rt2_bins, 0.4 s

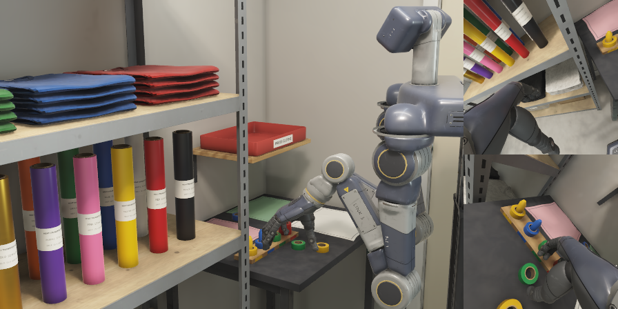R 382 -296 817, 0 0 -100, 100 0 0, 62, tips 15 8 124, 23 85 125, 6 85 125, -10 40 66, -21 39 59. L 334 140 945, 0 0 -100, -100 0 0, 96, tips 15 12 123, 21 -106 124, 4 -106 125, -13 -107 122, -28 -104 102. Base. Camera 116 1487 1490, 26 -94 -22, -97 -26 -2

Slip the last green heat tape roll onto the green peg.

0 128 129 124 128 128 128 89 128 128 128 128 128 128 128 128 128 128 128 128 128 128 128 128 128 128 128 128 128 0 128 128 128 128 128 128 128 128 128 128 128 128 128 128 128 128 128 128
